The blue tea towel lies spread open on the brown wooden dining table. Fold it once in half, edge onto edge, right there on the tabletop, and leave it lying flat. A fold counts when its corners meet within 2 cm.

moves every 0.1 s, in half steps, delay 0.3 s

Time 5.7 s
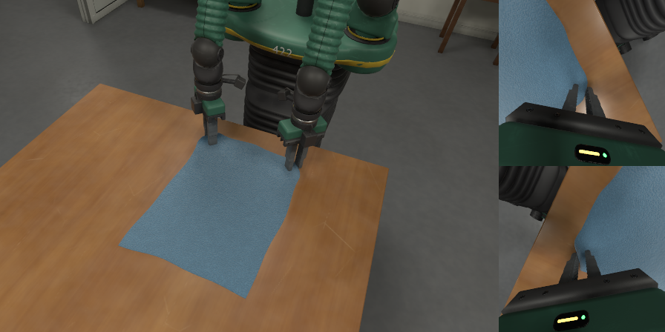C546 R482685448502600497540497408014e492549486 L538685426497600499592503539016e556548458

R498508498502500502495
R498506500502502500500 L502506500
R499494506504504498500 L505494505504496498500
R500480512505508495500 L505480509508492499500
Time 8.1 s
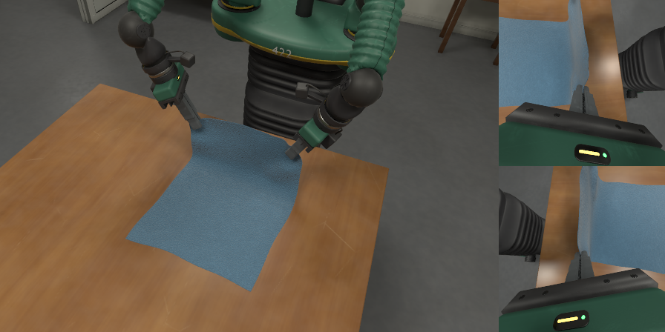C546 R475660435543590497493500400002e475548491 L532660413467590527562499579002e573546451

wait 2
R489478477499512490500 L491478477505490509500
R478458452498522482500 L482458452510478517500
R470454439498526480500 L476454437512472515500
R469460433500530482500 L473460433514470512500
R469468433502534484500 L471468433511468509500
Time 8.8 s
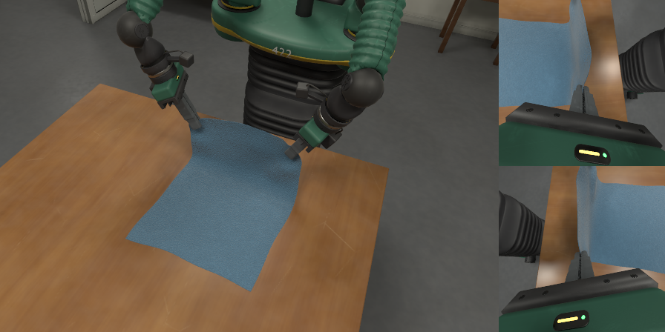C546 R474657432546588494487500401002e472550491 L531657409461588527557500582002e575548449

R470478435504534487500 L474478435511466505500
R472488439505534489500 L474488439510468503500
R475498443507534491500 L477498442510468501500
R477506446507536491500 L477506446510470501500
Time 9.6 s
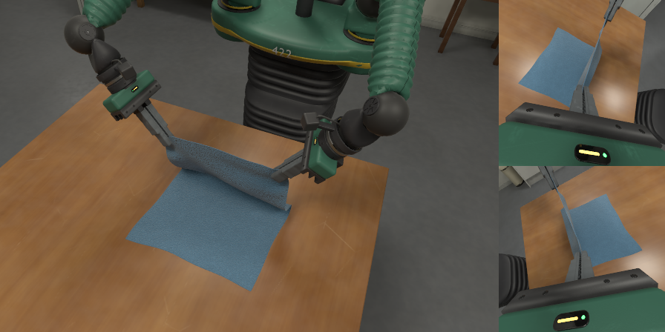C546 R462650404555579475444513419002e463567483 L520650382444580520516487598002e573563438

R478530456501536492500 L482530456506472501500
R480534456501538494500 L482534456504472500500
R480538456501538496500 L482538456504472498500
R479542458502538500500 L483542458503470496500
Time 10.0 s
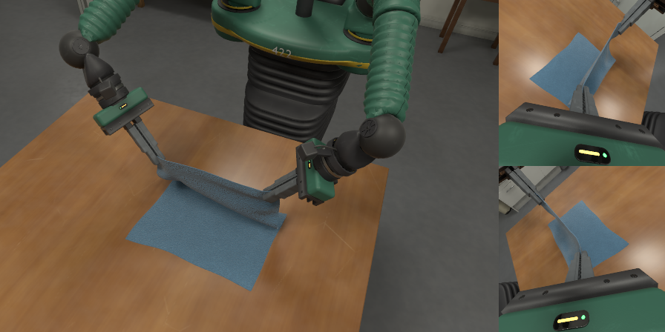C546 R457655394552577463426519436002e461574480 L515655372439578514496480598002e572573434

R479546458502536504500 L483546458501470494500
R480550456505534509500 L482550456497472488500
R478554454506528517500 L482556454492476481500
R481552460505518526500 L485554460485484478500
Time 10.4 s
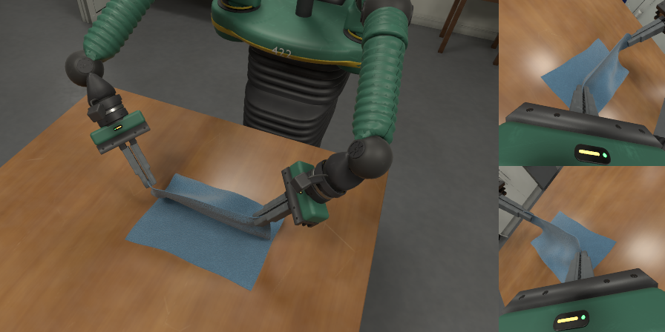C546 R453665384543576452412523458002e463581477 L511664363439579504475476594002e568584431

R484548468506510532500 L486548466479492476500
R487538473504506532500 L491538473477496477500
R490530481501502526500 L494534483479498480500
R495516491500502516500 L497518490486498488500
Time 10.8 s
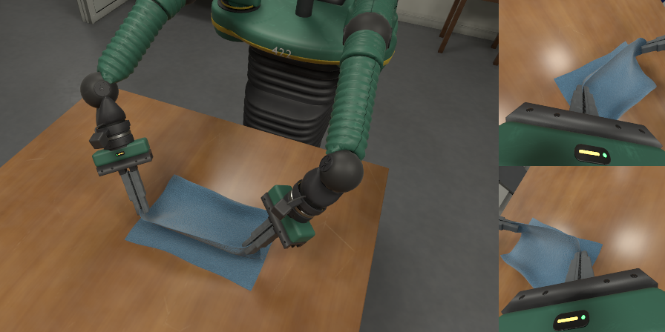C546 R449676375525583450404512473002e469591472 L506676353450586491460486591002e561595432

hold
R500500502500500502500
hold
hold
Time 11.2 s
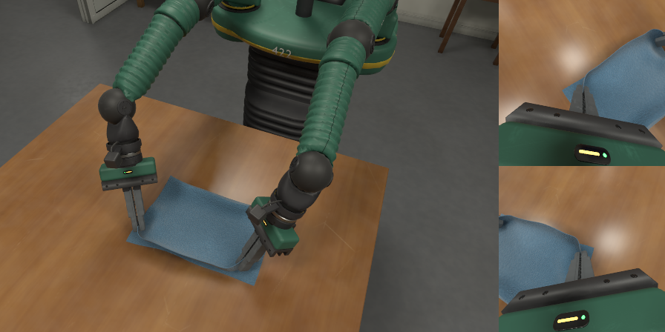C546 R448682371511586451403498475002e473595470 L505682350460590481458501591002e557597434

R505500507500500500513 L499498506500500500513
R509498511500500500528 L498496512500500500528
R515496508 L494496517
R515494508500500500522 L494494517500500500530
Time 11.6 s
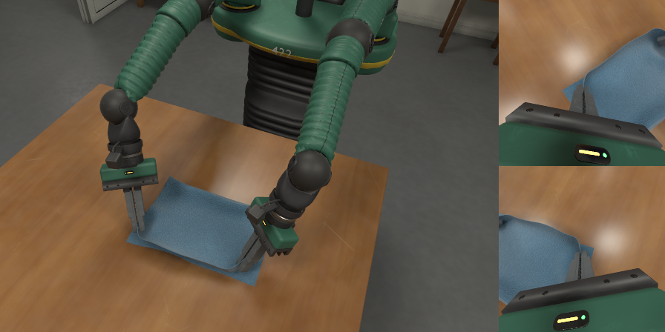C546 R448682371511587451403498475003e473595470 L505682350461590480458501591002e557597434

R511494507 L498494514
R507496505
L500496504
R500496502500500500516 L502496502500500500516
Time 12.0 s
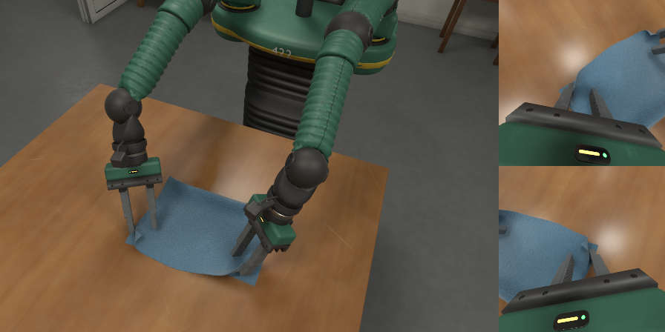C546 R450682372511587451403498475046e475591470 L504682352461590481458501591046e555592435

R490496499 L505496493
R481496496500502500518 L510496485498500498518
R475494491498500502500 L513494476494500497500
R472492489 L515490474492500497500
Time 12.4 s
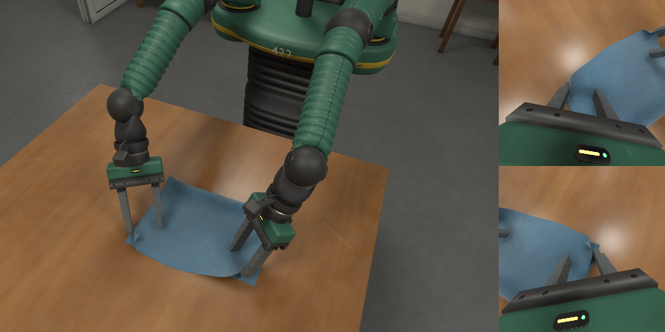C546 R450682372511587451403498475062e475592470 L504682352461590481458501591062e555593435

R481494496498500502500 L510490485494500497500
R494496501 L504494498496500499500
hold
hold
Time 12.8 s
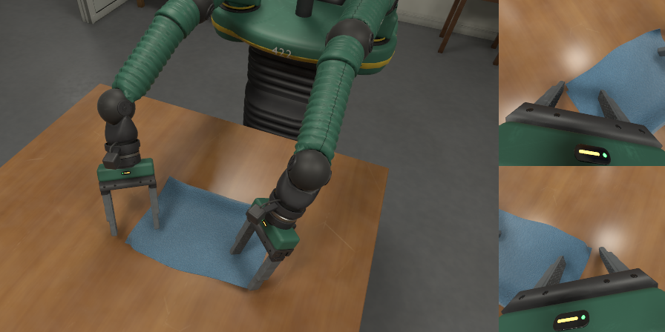C546 R445681369510587451403497475078e471599471 L506681346463590477458506591078e557598434

hold
hold
R503496506 L503496506
R505494507 L503496508
R505494507 L503496508
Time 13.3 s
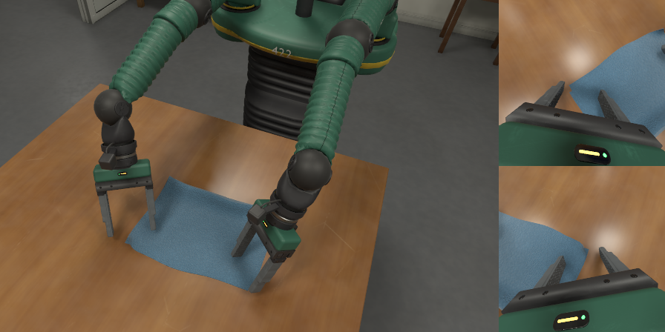C546 R444681369509587451403496475078e471599471 L506681346463590476458507591078e557597434

hold
hold
hold
R513474492496500500462 L504480501
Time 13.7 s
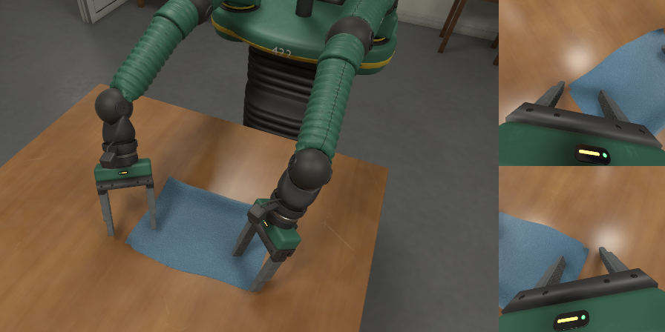C546 R445681370509586451403496475078e472597470 L506681347463590476458507591078e556595434

R524456481492500503460 L504464500
R519466488494500503460 L504446500
R508488499498500500460 L502436504
R500502502500500500460 L499428508
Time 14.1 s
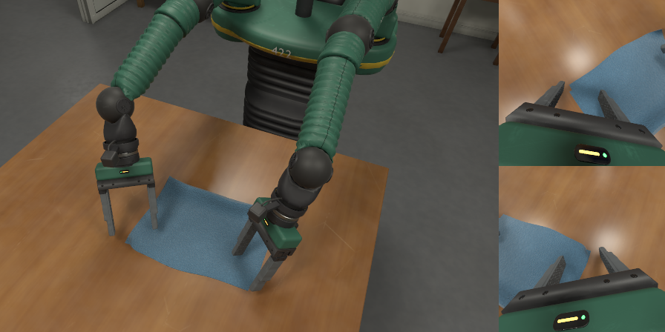C546 R447677367509585448403495475064e474594470 L507677346463590476458507591078e557594434

R496508502500500500463 L498434512
R492516501496500500500 L499456510
R488520498492500503500
R483520496488500503500
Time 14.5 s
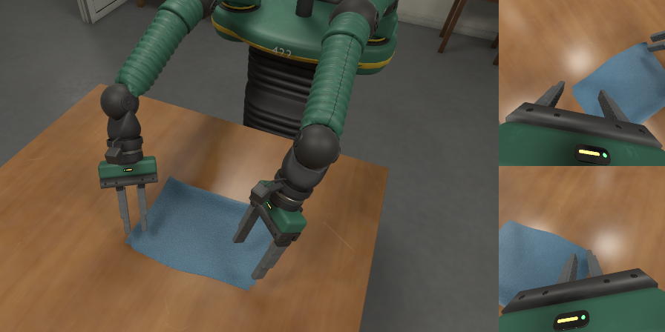C546 R447677366509585448403494475001e474595470 L506663347463590476458507591078e556584436

R481516494486500504500
R481512496490500503500
R486512498494502503500
L500496504
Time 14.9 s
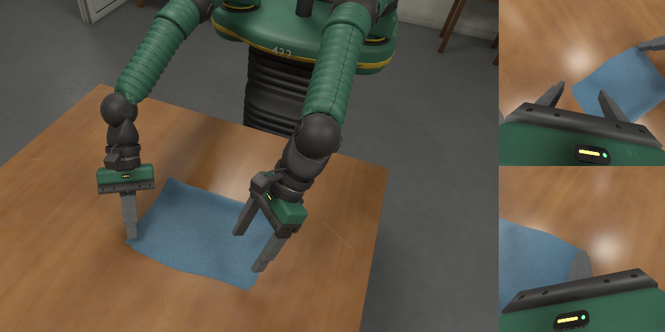C546 R444682364507581441404490475000e472597471 L506662347463590476458507591078e556583436

R499500504
R500482504
R500458504500500500535
R502434502
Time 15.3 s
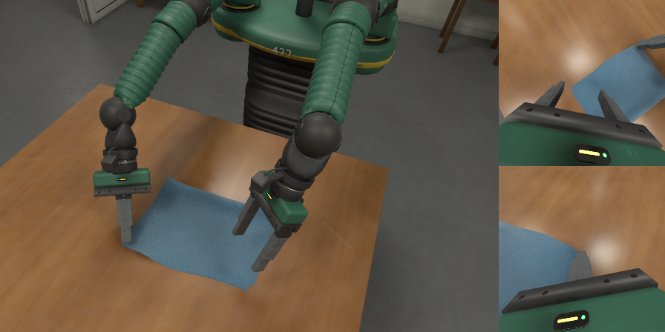C546 R442683364506579440403489476000e470600471 L506662347463590476458507591078e556583436

R500422504500500500540
R499418504500500500540
R498426502500500500538
R498454502
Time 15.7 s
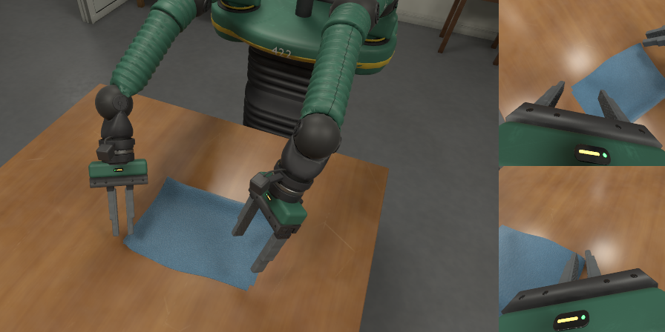C546 R442671364506579439403489476032e471590471 L506662347463590476458507591078e556583436

R500482504
hold
hold
hold
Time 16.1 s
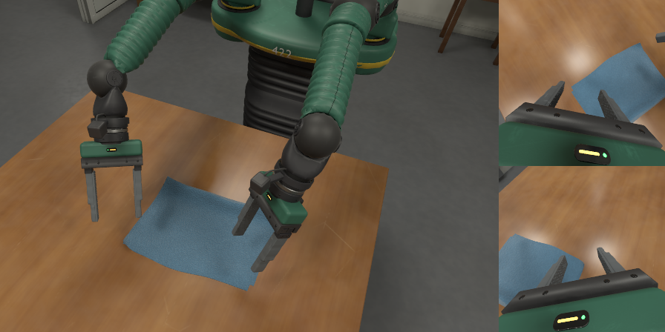C546 R441661364506579439403489477070e472584472 L506662347463590476458507591078e556583436

hold
hold
hold
hold
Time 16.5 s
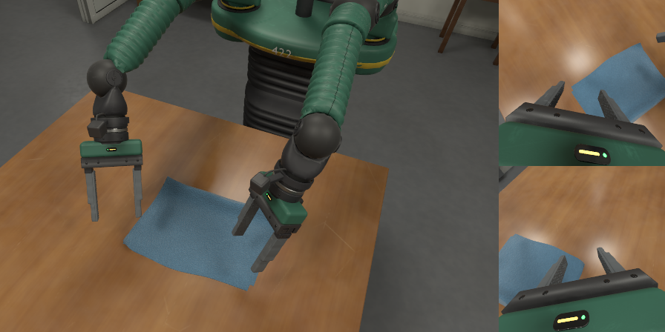C546 R441661364506579439403489476070e472584472 L506662347463590476458507591078e556583436

hold
hold
hold
hold
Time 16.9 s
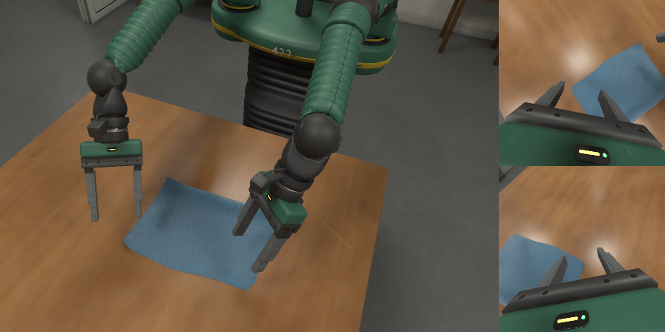C546 R441661364506579439403489476070e472584472 L506662347463590476458507591078e556583436

done
